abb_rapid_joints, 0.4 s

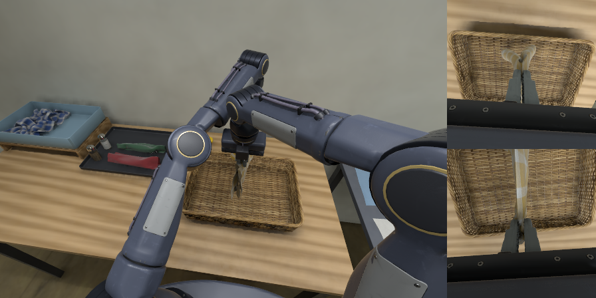R joints -46 32 -12 85 -16 69 41, 454 12 271, 14 -1 -99, -1 -100 1, 8. L joints -20 71 44 14 -60 108 25, 631 8 270, -1 0 -100, -1 -100 0, 2. Torso joints 569. Base. Head 8 45. Camera 54 11 725, 70 10 -71, 14 -99 0
T_ROB_R: MoveAbsJ [-46.3,32.4,-12.0,85.1,-16.0,69.0,41.5], vmax, fine, tool0;
T_ROB_R: g_MoveTo 7.7;
T_ROB_L: MoveAbsJ [-19.9,71.2,44.3,14.4,-60.2,107.9,25.1], vmax, fine, tool0;
T_ROB_L: g_MoveTo 2.2;
Set_torso [569.1];
Set_base [0.0,0.0,0.0];
Set_head [8.1,45.0];

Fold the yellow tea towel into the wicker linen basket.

T_ROB_R: MoveAbsJ [-46.1,30.2,-13.4,90.4,-18.9,66.5,41.2], vmax, fine, tool0;
T_ROB_R: g_MoveTo 4.9;
T_ROB_L: MoveAbsJ [-18.5,70.4,45.7,21.5,-58.0,103.0,30.8], vmax, fine, tool0;
T_ROB_L: g_MoveTo 2.7;
Set_base [0.2,-0.2,0.0];
